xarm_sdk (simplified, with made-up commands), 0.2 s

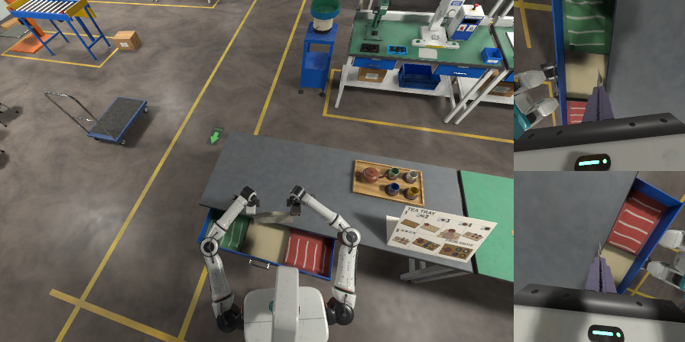R 544 -109 1005, 1 5 -100, -100 8 -1, 3. L 560 108 1003, -1 -5 -100, 100 -9 -1, 3. Base. Camera 70 21 2284, 52 4 -85, -5 -100 -8
right.set_servo_cartesian([544.1, -109.1, 1005.2, -179.7, 2.8, -94.5])
right.set_gripper_position(17)
left.set_servo_cartesian([559.6, 107.6, 1002.6, -179.6, 3.1, 84.7])
left.set_gripper_position(17)
base.move(0.0, 0.0, 0.0)

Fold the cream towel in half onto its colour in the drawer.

right.set_servo_cartesian([534.8, -97.5, 1004.1, -179.8, 3.0, -97.5])
right.set_gripper_position(12)
left.set_servo_cartesian([566.2, 119.9, 1000.6, -179.9, 3.0, 80.8])
left.set_gripper_position(5)
base.move(0.2, 0.0, 0.0)
